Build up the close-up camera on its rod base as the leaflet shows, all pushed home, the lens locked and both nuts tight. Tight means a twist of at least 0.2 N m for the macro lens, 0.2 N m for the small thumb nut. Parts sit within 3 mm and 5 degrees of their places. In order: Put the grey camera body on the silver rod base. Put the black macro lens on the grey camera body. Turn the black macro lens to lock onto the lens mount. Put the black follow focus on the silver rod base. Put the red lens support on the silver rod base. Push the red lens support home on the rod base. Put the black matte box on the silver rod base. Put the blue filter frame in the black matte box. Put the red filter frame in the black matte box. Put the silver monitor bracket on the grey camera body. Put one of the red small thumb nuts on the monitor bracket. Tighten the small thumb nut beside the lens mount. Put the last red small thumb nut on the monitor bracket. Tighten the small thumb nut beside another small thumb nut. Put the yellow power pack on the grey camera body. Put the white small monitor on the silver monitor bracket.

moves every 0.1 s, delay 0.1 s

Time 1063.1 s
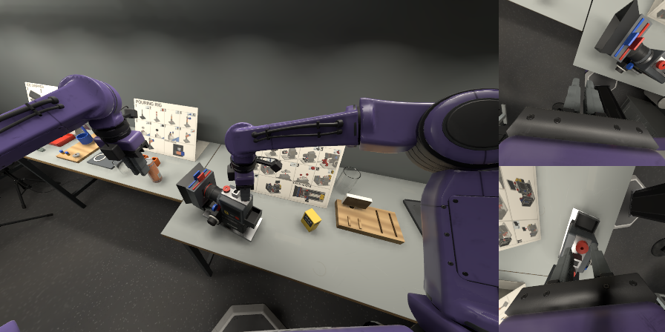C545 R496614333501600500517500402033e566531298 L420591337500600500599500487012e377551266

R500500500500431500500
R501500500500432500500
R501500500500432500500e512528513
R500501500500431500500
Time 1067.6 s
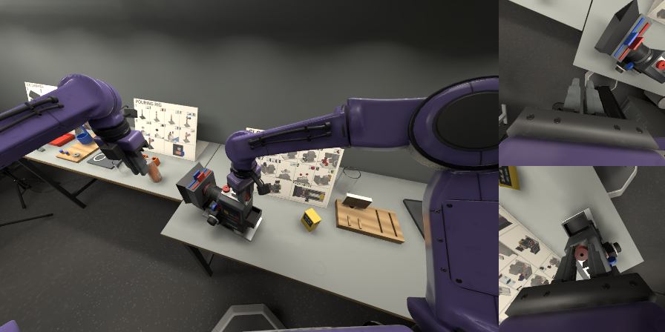C545 R496619333500600499423500437025e560527294 L420591337500600500599500487012e377551267

R500500500500568500500e473484479
R500500500500568499500
R500500500500567499500
R500500500500549499500e480492485
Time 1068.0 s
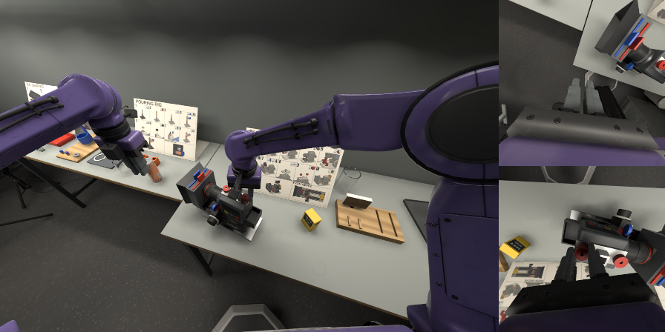C545 R496619333500600499402500517025e551521287 L420591337500600500599500487012e377551267

R500500500501526499500
hold
R500500500500501500500
hold
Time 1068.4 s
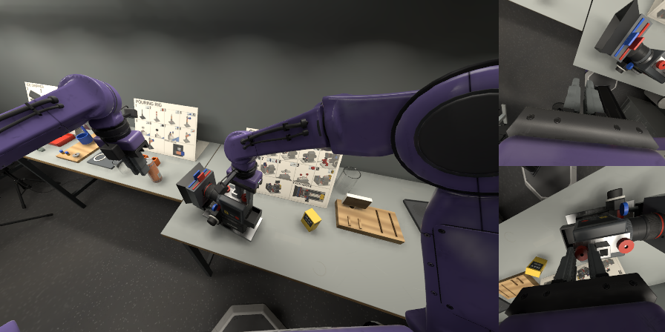C545 R496619333500600500413500549025e545519283 L420591337500600500599500487012e377551267

hold
R500500500500500500510
R500500500500500500504
hold
hold
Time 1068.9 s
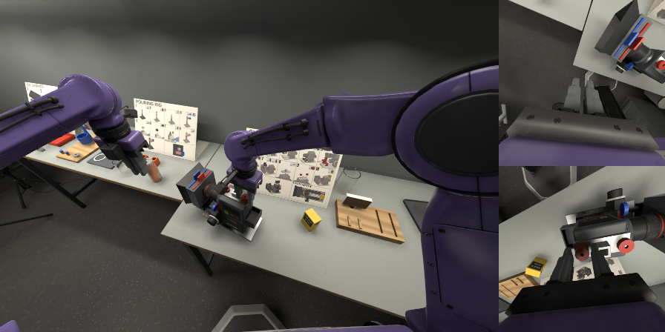C545 R496619333500600500413500549028e545519283 L420591337500600500599500487012e377551267

hold
R500492500
R500483500500499500504
R500482500500481500500
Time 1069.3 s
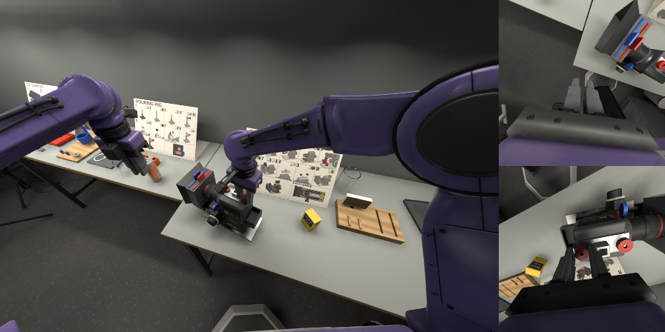C545 R496618333500600500413500549029e545519283 L420591337500600500599500487012e377551266

R500488500500457500500
R500495500500439500500e528510519
R501499501500433500500e530514523
R501500501500432500500
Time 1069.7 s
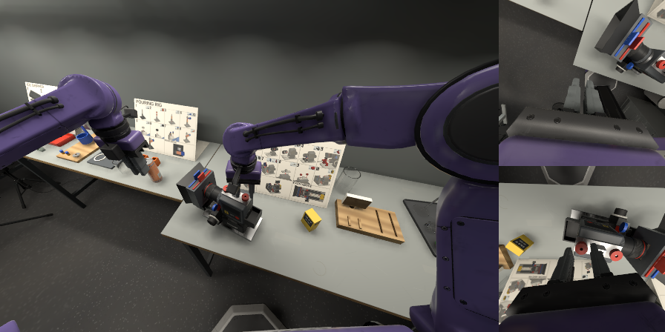C545 R496614333500600500400500498033e552519285 L420591337500600500599500487012e377551267

R501500500500432500500
R500500499500432500500e524521521
R500500499500431500500
R500500500499431500500
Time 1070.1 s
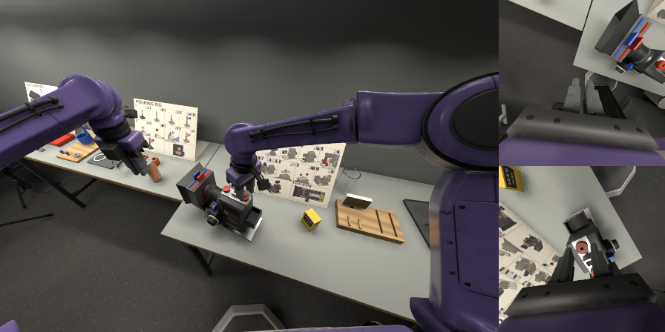C545 R496614333500600500437500423033e561525293 L420591337500600500599500487012e377551267

R500500501499432500500e519525519
R500500501500432500500
R500500500500432500500
R500500499500431500500e515527514
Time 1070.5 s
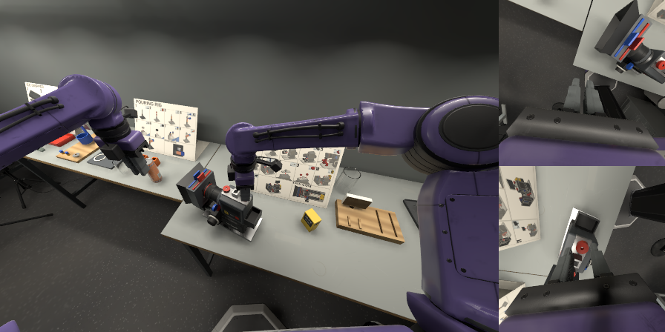C545 R496614333500600500518500402033e568534300 L420591337500600500599500487012e376551266

R500500499500431500500
R500501500500432501500
R500501500500432501500e510528512
R500500500500432500500
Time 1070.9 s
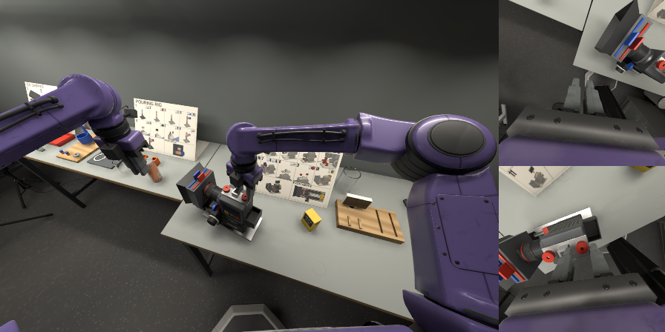C545 R496614333500600500586500450033e573543305 L420591337500600500599500487012e377551266

R500500500500431500500e507529510
R500500500500431500500
R500501500500432500500e505529508
R500500500500432500500
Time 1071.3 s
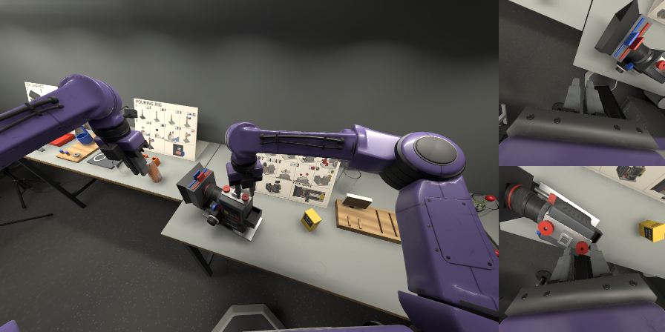C545 R496614333500600500594500533033e576554308 L420591337500600500599500487012e377551267

R501500500500432500500e502527506
R501500500500431500500
R500501500500433500500e499529505
R500506500500451500500
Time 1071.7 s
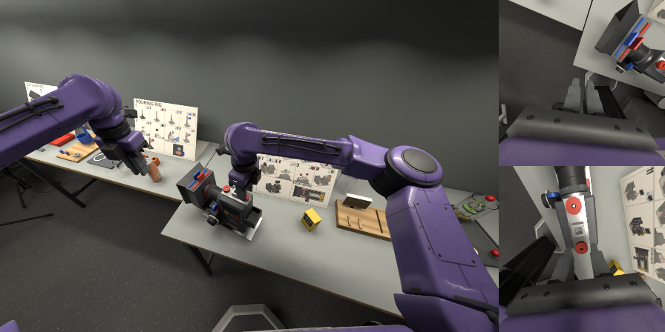C545 R496614333500600500536500593033e576563311 L420591337500600500599500487012e377551266

R500513499499474500500
R500516500
R500513500500499500500
R500508500
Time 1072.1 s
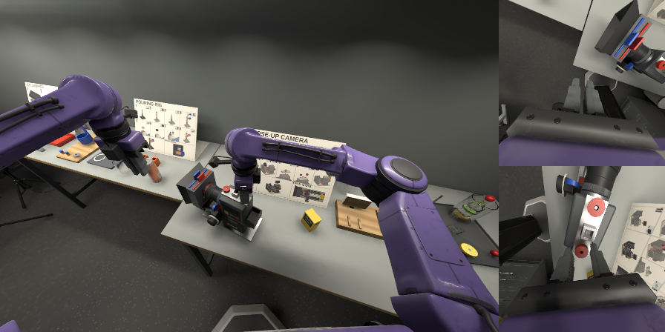C545 R496618333500600499503501600033e576571312 L420591337500600500599500487012e377551266

hold
hold
hold
R500500500500500500467
hold
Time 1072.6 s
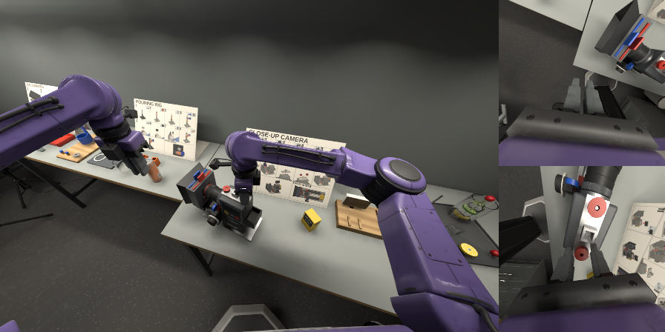C545 R496620333500600500504500600033e576572312 L420591337500600500599500487012e377551267

hold
hold
R500500500500509500500
R500500500500531500500
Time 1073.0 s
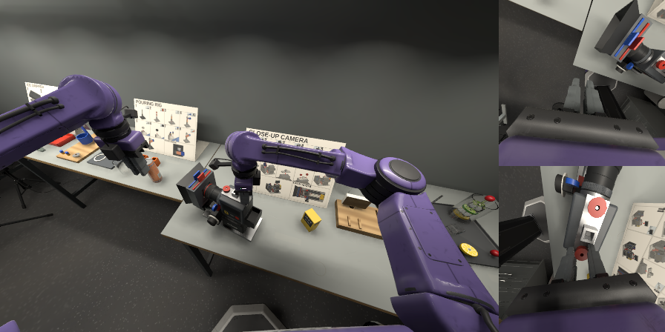C545 R496620333500600500504500600024e576572312 L420591337500600500599500487012e377551267

R500500500500553500500e501482498
R500500500500565500500
R500500500500568500500
R500500500500568500500e500474495
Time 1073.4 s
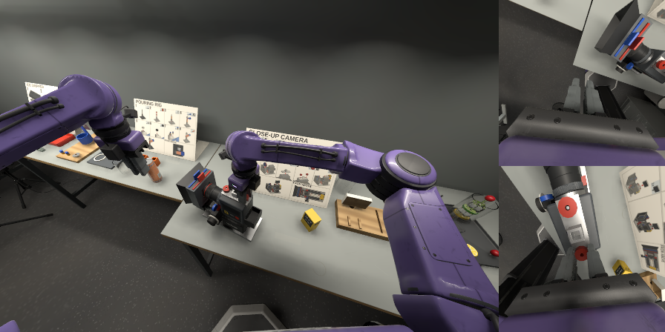C545 R496619333500600500563500578023e576566311 L420591337500600500599500487012e376551267

R500500500500569500500
R500500500500569500500e497475494
R500500499500569500500e495475494
R500500499500568500500
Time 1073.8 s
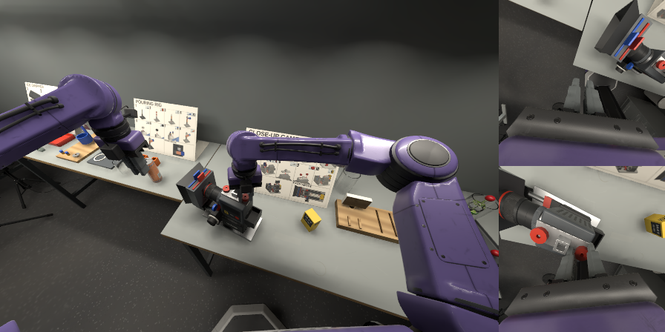C545 R496619333500600500600500503023e576556309 L420591337500600500599500487012e377551267

R500500499500568500500e493475492
R500500499500568499500
R500500499500569499500e489475490
R500500500500569499500
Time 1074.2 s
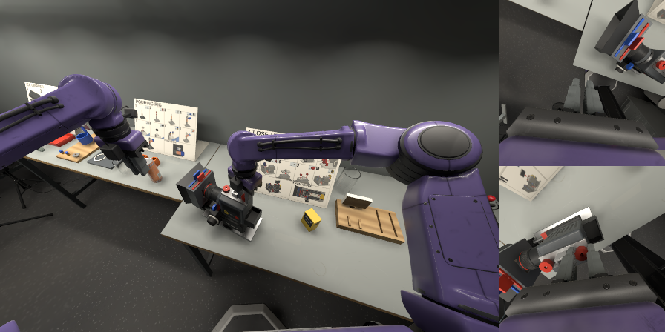C545 R496619333500600500567500426023e573547306 L420591337500600500599500487012e376551266

R500500500500569499500e487475489
R500500500500568499500
R500500500500568500500
R499500500500569500500e481475484
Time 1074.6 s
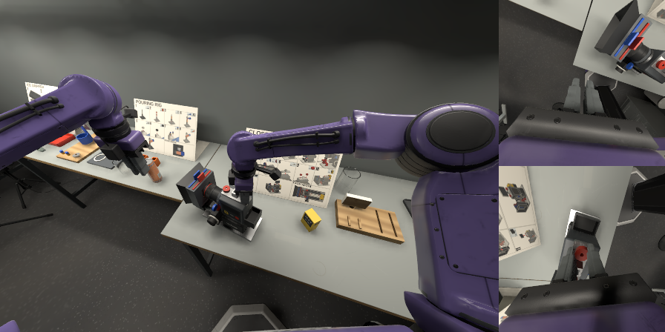C545 R496620333500600500487500401023e569538302 L420591337500600500599500487012e376551267

R499500500500569500500
R499500500500569499500
R500500500500568499500e477479482
R500500500500568499500
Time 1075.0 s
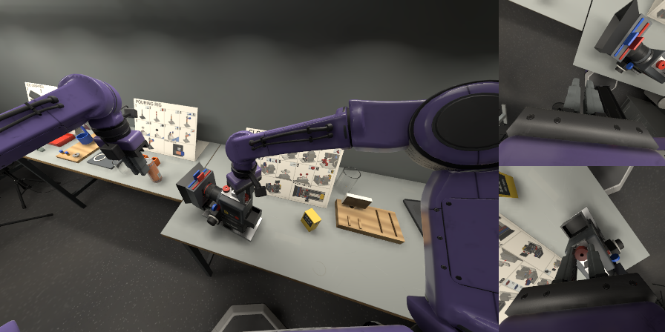C545 R495619333500600500416500446023e561528296 L420591337500600500599500487012e376551267

R500500500500568500500
R500500500500569500500e473484479
R500500500500560499500
R500500500500538499500
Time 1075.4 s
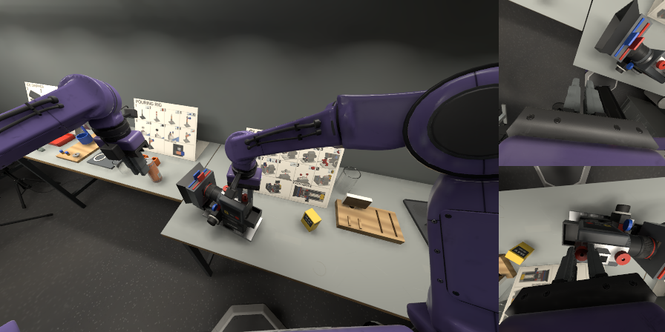C545 R496619333500600499404500528023e553522289 L420591337500600500599500487012e377551267

hold
hold
hold
hold
R500500500500500499510
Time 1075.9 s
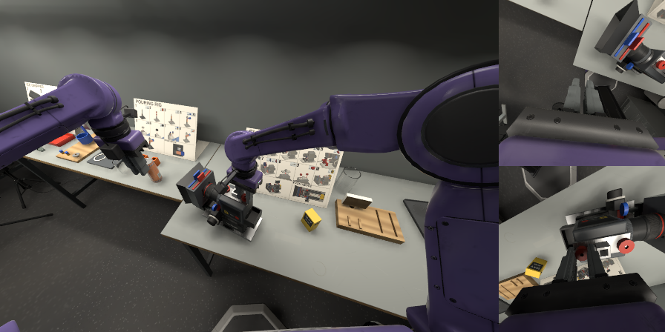C545 R496619333500600499413500549023e549520286 L420591337500600500599500487012e377551267

R500500500500500500506
hold
hold
R500496500
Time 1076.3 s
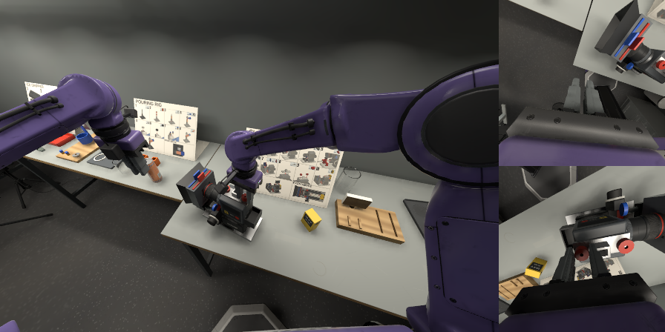C545 R496619333500600499413500549029e549520286 L420591337500600500599500487012e377551267

R500487500
R500482500500491500504
R500485500500469500500e517501506
R500492499500448500500e524509515
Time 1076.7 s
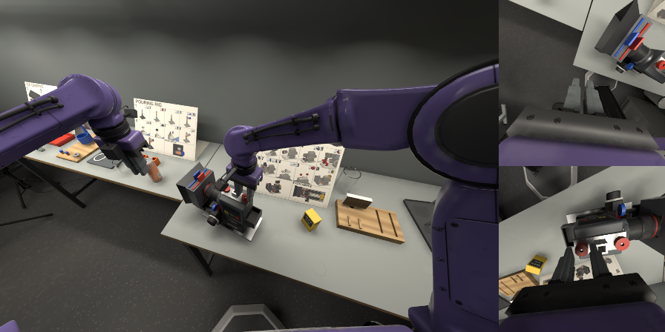C545 R496615333500600499410500543033e550519285 L420591337500600500599500487012e377551267

R501497500500435500500e527515521
R501500501500432500500
R501500501500431500500
R500500500500432500500e523522521
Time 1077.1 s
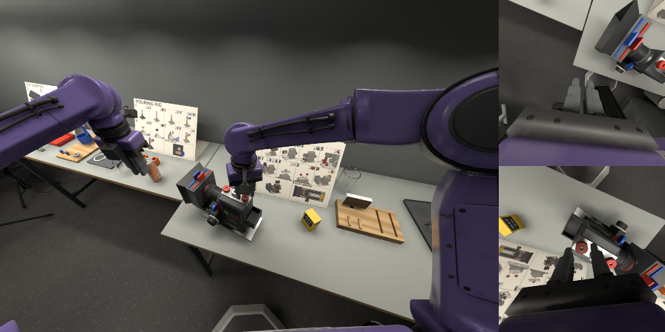C545 R496614333500600499406500466033e559523291 L420591337500600500599500487012e376551266

R500500499500432500500
R500500500500432500500
R500501500500431500500e518526517
R500500500500431500500
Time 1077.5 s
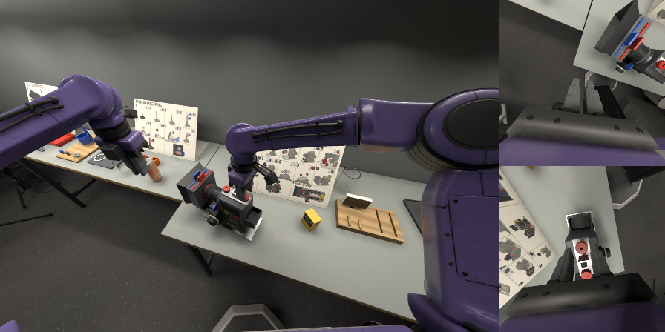C545 R496614333501600500464500407033e566531298 L420591337500600500599500487012e377551267

R500500500500431500500
R500500500500432500500e513527514
R500500500500432501500
R500501500500432500500e511529512
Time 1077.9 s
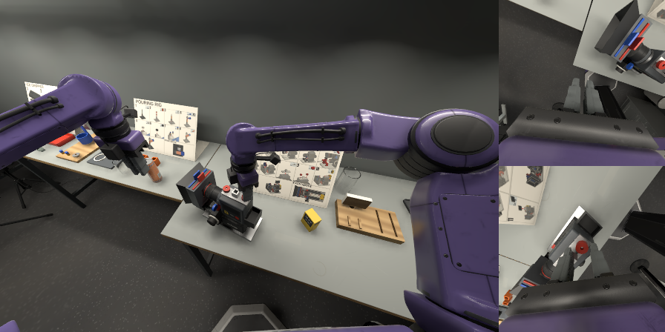C545 R496614333501600500548500412033e572541303 L420591337500600500599500487012e377551267

R501500500500432500500
R500501500500431500500e507528510
R500500500500431500500
R500500500500431500500e505528508
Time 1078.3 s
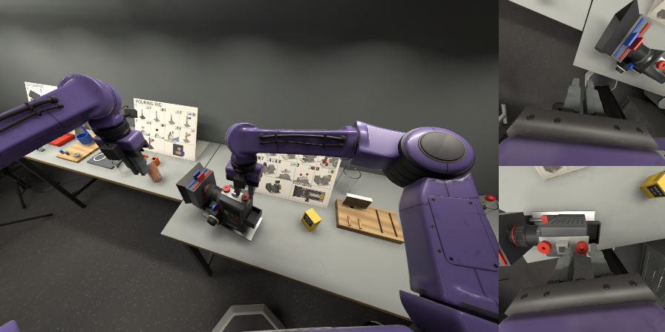C545 R496614333500600500598500480033e575551307 L420591337500600500599500487012e377551266

R500500500500432500500
R500500500500432500500e503528506
R500500500500432500500
R500501500500431500500e500529505
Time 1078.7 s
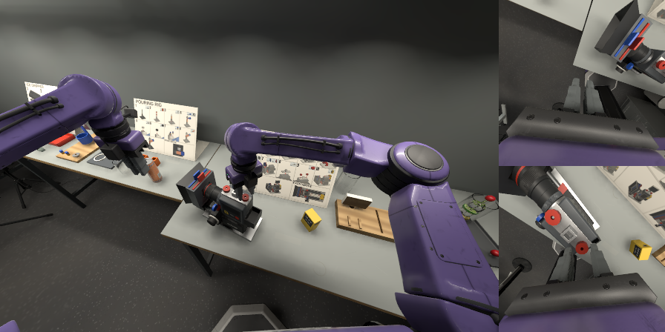C545 R496614333500600500579500561033e576560310 L420591337500600500599500487012e377551266

R500501499499431500500
R500503499499440500500e499526503
R500509500500463500500
R500515500500484500500
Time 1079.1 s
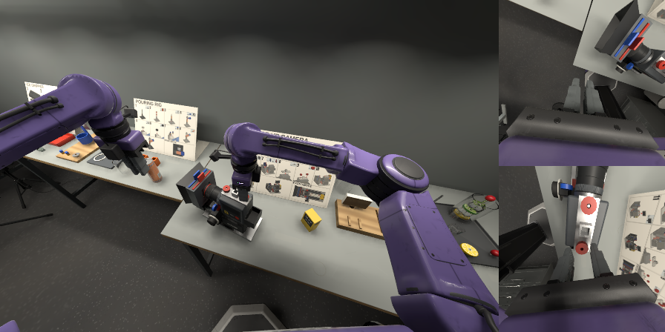C545 R496614333500600499511501599033e576570312 L420591337500600500599500487012e377551266

R500515500
R500511499
hold
R501502500
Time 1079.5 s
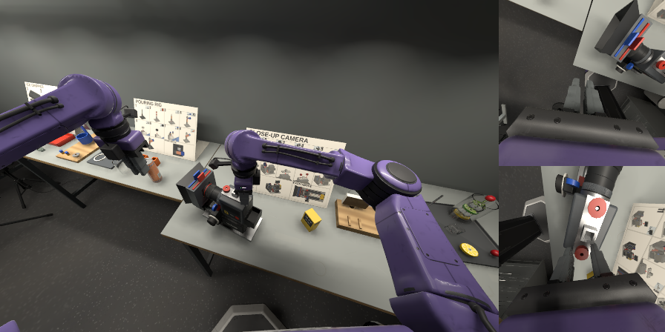C545 R495619333500600499503501600033e576574312 L420591337500600500599500487012e377551266

hold
hold
R500500500
R500500500500500500467
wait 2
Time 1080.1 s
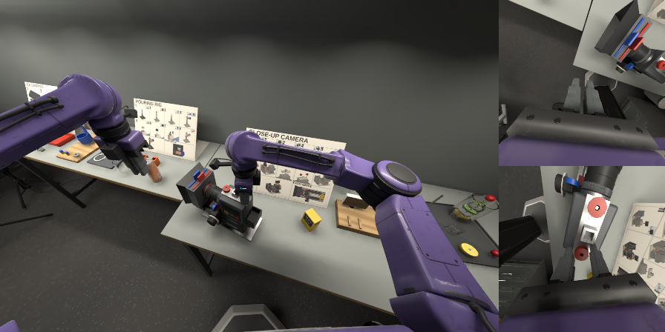C545 R496619333500600499504501600025e576575312 L420591337500600500599500487012e377551266

hold
R500500500500509500500
R500500500500531500500e502490499
R500500500500553500500e501484499
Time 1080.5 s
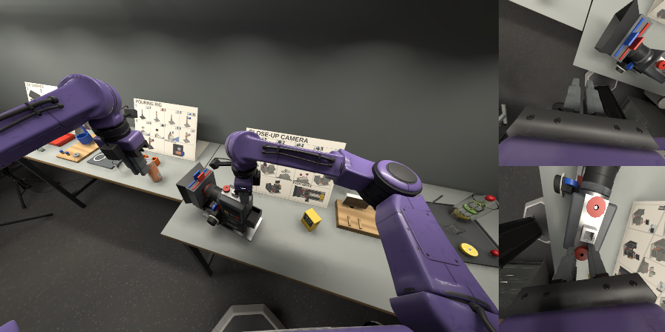C545 R496619333500600499510501599025e576574312 L420591337500600500599500487012e377551267

R500500500500565500500
R500500500501568500500e502475497
R500500500501569500500
R500500500500569500500e498475496
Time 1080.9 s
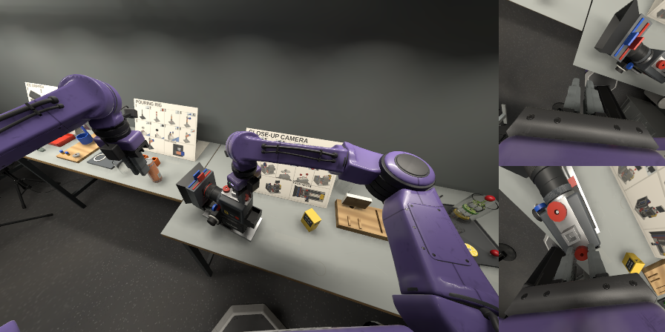C545 R496620333500600500578500563025e577567311 L420591337500600500599500487012e376551267

R500500500500568499500
R500500500500568499500e496475495
R500500500500569499500
R500500500500569499500e494474493
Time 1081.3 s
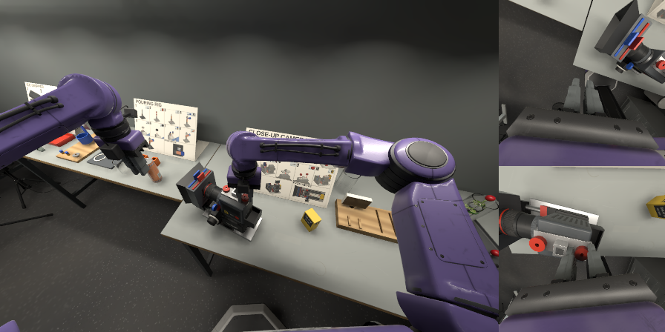C545 R496620333500600500598500482025e576558309 L420591337500600500599500487012e376551267

R500500500500569500500
R500500500500568500500e491475492
R500500500500568499500
R500500500500569499500e488475490
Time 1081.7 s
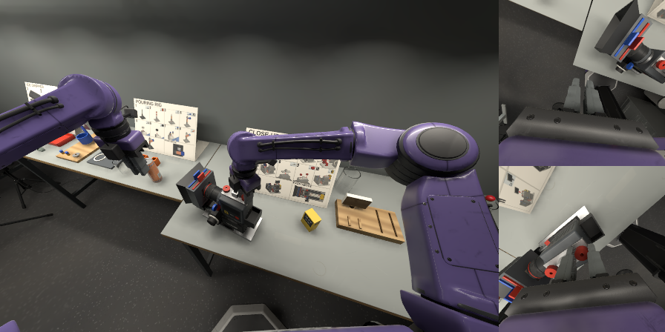C545 R496620333500600500550500413025e574548307 L420591337500600500599500487012e377551267

R500500500500569500500
R500500500500569500500e487475488
R500500499500568500500
R500500499500568500500e483476486
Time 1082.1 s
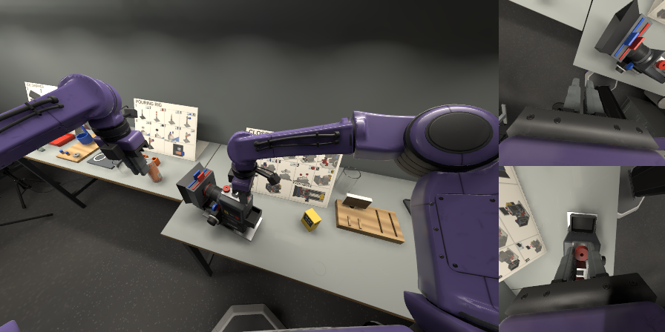C545 R496620333500600500466500406025e569539303 L420591337500600500599500487012e377551267

R500500499500568500500
R500500499500569500500
R500500499500569499500e477478482
R500500499500569499500
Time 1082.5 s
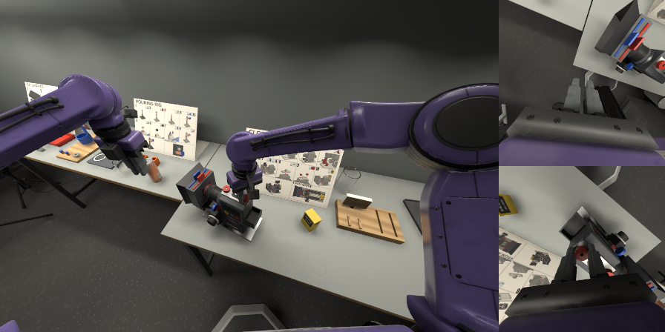C545 R496620333500600500406500465025e563529296 L420591337500600500599500487012e377551266

R500500499500568500500
R500500500500559500500
R500500500500537500500
R500500500500516499500e494498497
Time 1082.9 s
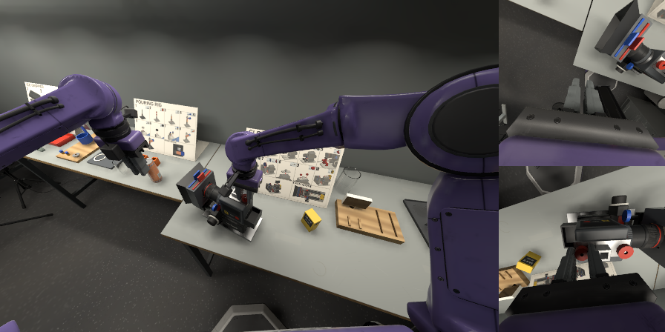C545 R496620333500600499409500542025e554522290 L420591337500600500599500487012e377551267

hold
hold
R500500500500500500500
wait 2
R500500500500500500510
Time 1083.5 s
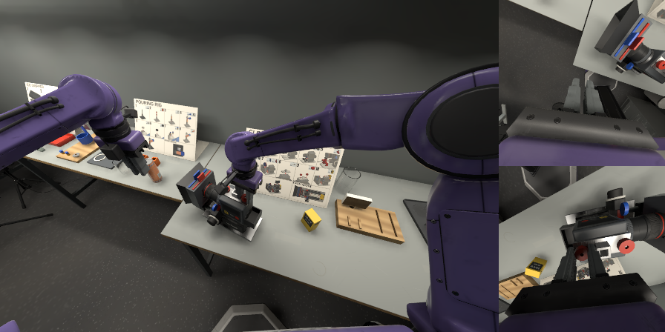C545 R496620333500600500413500549025e553522289 L420591337500600500599500487012e377551267

R500500500500500500504
hold
hold
R500496500
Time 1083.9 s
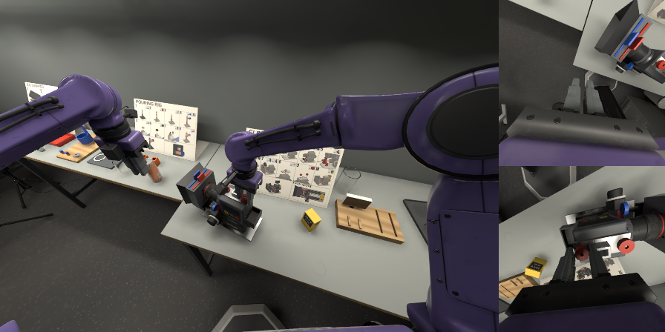C545 R496620333500600500413500549029e553522289 L420591337500600500599500487012e377551267

R500487499
R500481499500491500504
R500485500500469500500
R500492500500448500500e522512515
